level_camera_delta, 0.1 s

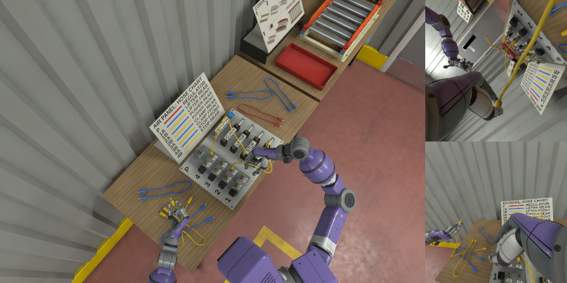R 131 1178 427, -46 73 -50, -74 0 67, 14, tips 15 26 124, 15 67 125, 6 44 74, -10 40 66. L -197 1271 309, -41 -18 89, -91 -1 -42, 2, tips 15 -35 124, 16 -58 125, 7 -45 63, -10 -43 55. Base. Camera 2370, -2 90 43, 100 2 0

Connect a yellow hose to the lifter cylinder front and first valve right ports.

R494502500500500500499t500500500i500500500m500500501r500500499 L487465499510489505498t504472488i505526488m500500500r500501500 B500500500
